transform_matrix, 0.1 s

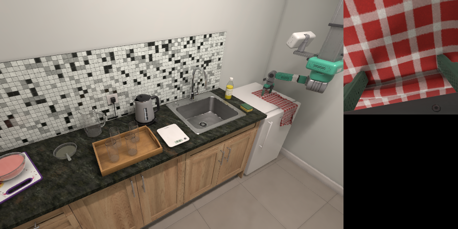R 491 -222 864, 1 0 -100, -3 -100 0, 110. Base. Camera -566 1566 1837, 72 -41 -57, -50 -87 -1
matrix: 0.999 -0.032 0.010 0.491 -0.032 -0.999 -0.002 -0.222 0.010 0.002 -1.000 0.864; gripper: 0.110
base: 0.000 0.000 0.000

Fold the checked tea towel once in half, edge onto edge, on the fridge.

matrix: 1.000 -0.026 -0.003 0.440 -0.026 -1.000 -0.006 -0.221 -0.003 0.006 -1.000 0.859
